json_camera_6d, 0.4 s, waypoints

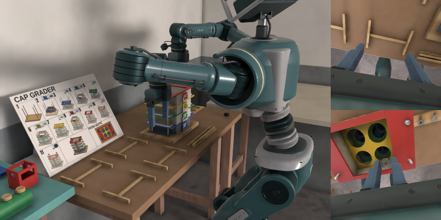R 57 -139 1480, 1 94 33, 49 -29 82, 21. L -24 33 1213, 1 95 32, 50 -28 82, 84. Base. Camera 584, 0 -95 -32
{"right": {"position": [0.057, -0.139, 1.480], "rotation": [-0.869, -0.154, 0.470, 0.494, -0.289, 0.820], "gripper": 0.021}, "left": {"position": [-0.024, 0.033, 1.213], "rotation": [-0.867, -0.154, 0.475, 0.499, -0.283, 0.819], "gripper": 0.084}, "base": [0.000, 0.000, 0.000]}

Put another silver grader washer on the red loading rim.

{"right": {"position": [0.022, -0.111, 1.391], "rotation": [-0.869, -0.155, 0.469, 0.494, -0.283, 0.822], "gripper": 0.016}, "left": {"position": [-0.024, 0.033, 1.213], "rotation": [-0.867, -0.154, 0.475, 0.499, -0.283, 0.819], "gripper": 0.084}, "base": [0.000, 0.000, 0.000]}
